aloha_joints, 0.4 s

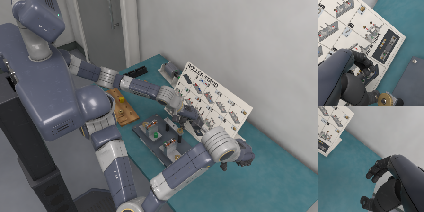R joints 97 70 -49 95 78 -94 -13, 371 -520 368, 0 0 -100, 100 0 0, 37, tips 15 21 124, 24 73 125, 6 73 125, -10 41 66, -22 39 60. L joints -16 51 -58 58 19 -61 38, 522 -181 112, 0 0 -100, -87 50 0, 38, tips 11 -23 124, 24 -76 125, 6 -76 126, -10 -40 66, -22 -39 60. Torso joints 735. Base. Camera -109 -775 1130, 43 56 -71, 79 -61 0
[-0.288, 0.893, -1.010, 1.018, 0.338, -1.060, 0.665, 0.39, 0.011, -0.023, 0.124, 0.024, -0.076, 0.125, 0.006, -0.076, 0.126, -0.010, -0.040, 0.066, -0.022, -0.039, 0.060, 1.685, 1.215, -0.856, 1.656, 1.363, -1.643, -0.234, 0.39, 0.015, 0.021, 0.124, 0.024, 0.073, 0.125, 0.006, 0.073, 0.125, -0.010, 0.041, 0.066, -0.022, 0.039, 0.060, 0.735, 0.000, 0.000, 0.000]

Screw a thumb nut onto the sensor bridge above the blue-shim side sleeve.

[-0.308, 0.884, -1.039, 1.053, 0.316, -1.084, 0.731, 0.42, 0.019, -0.020, 0.124, 0.024, -0.076, 0.125, 0.006, -0.076, 0.125, -0.010, -0.040, 0.066, -0.021, -0.039, 0.060, 1.687, 1.214, -0.855, 1.662, 1.364, -1.644, -0.231, 0.39, 0.015, 0.021, 0.124, 0.024, 0.073, 0.125, 0.007, 0.072, 0.125, -0.010, 0.041, 0.066, -0.021, 0.039, 0.060, 0.735, 0.000, 0.000, -0.001]
